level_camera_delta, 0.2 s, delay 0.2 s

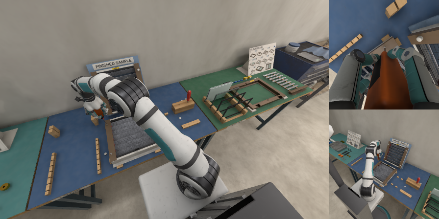R -432 645 499, -4 100 2, 91 3 40, 39, tips 0 -27 146, 29 -16 147, 19 21 144, -7 27 143, -19 2 143. Base. Camera 844, 0 77 64, 100 0 0

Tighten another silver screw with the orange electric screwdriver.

R500483499501501501485t500524487i463517476m480477483r508471483l527498481 B500500500
